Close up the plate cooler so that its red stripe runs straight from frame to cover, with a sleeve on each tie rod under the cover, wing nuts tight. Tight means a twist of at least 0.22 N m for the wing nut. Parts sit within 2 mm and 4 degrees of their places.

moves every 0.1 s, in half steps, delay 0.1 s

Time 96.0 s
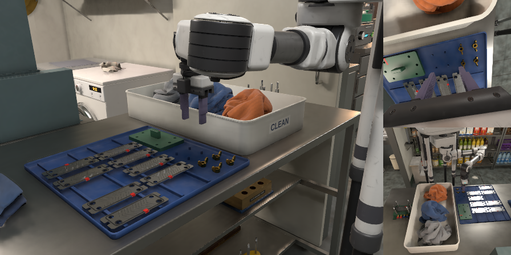C519 R498576467500600501571500430056e512515377

R437544401
R442546408
R457546431e538526474
R474540457e520524486
R487524481e507514495
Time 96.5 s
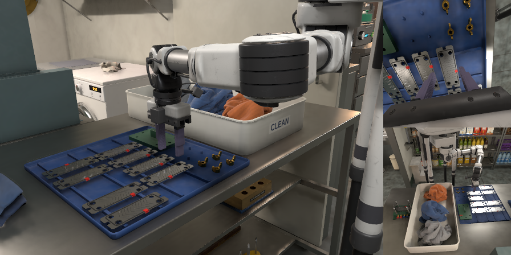C519 R484588443500600500571500430056e528522364

hold
R500502500499500502500
hold
hold
R499528502
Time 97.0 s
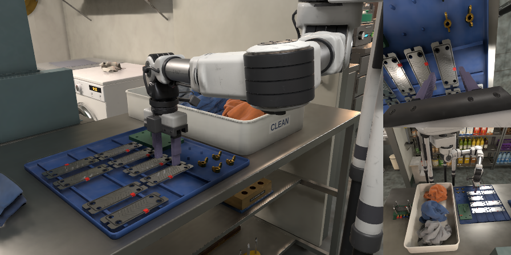C519 R482591440500600500571500430056e529524363

R499552502
R500550503
R499528502
R500510500
hold
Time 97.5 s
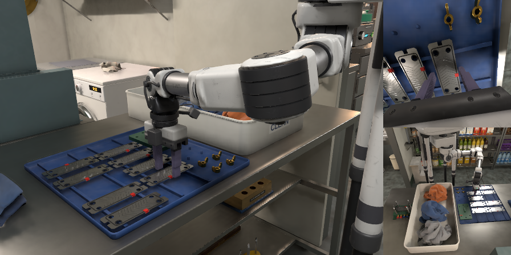C519 R482600441500600500571500430056e528528364

hold
R500500500500502500482
hold
R500500500500500500500
hold
